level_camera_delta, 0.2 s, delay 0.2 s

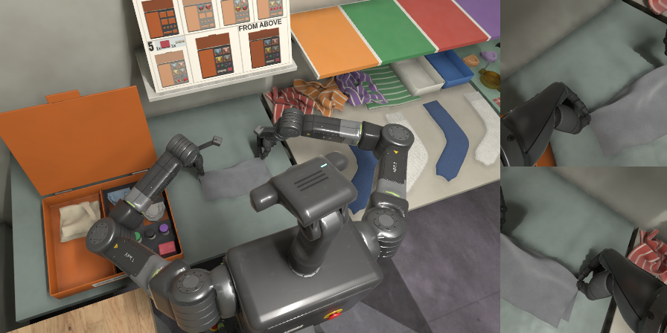R 115 1055 677, -8 92 -37, -39 32 86, 0, tips 15 39 123, 17 53 125, 7 45 63, -10 43 56, -22 42 51. L -94 1055 604, 27 93 -24, 25 -31 -92, 0, tips 16 -38 123, 17 -53 124, 6 -45 63, -10 -43 56, -22 -42 51. Base. Camera 1901, 6 86 51, 100 -7 0

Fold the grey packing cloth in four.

R500501502500500500500t501508497i501492497m500499501r499499500l500500500 L499501502500500500500t500491497i501508497m500500501r500500500l501501501 B500500500
